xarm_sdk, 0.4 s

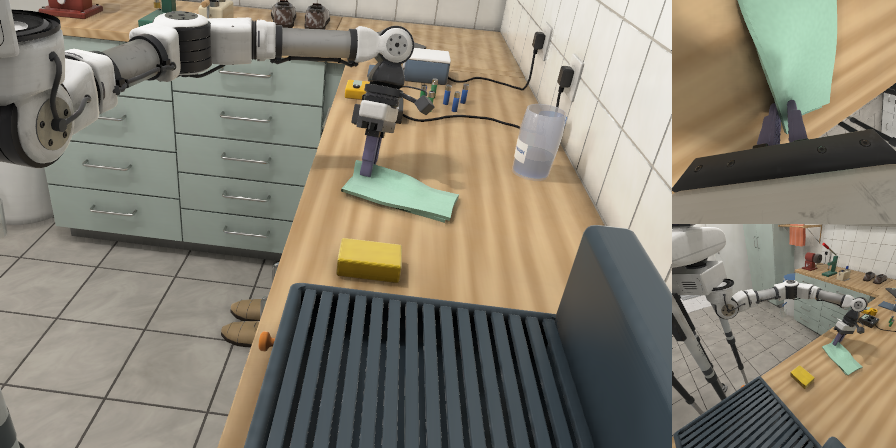R 803 -16 881, -31 -19 -93, -79 -49 37, 11. Camera 102 -737 1361, 57 64 -51, 78 -63 7
arm.set_servo_cartesian([802.8, -16.2, 880.8, 158.6, 0.0, -58.3])
arm.set_gripper_position(86)

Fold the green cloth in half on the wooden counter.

arm.set_servo_cartesian([811.0, -11.3, 881.5, 149.0, 0.1, -58.3])
arm.set_gripper_position(61)
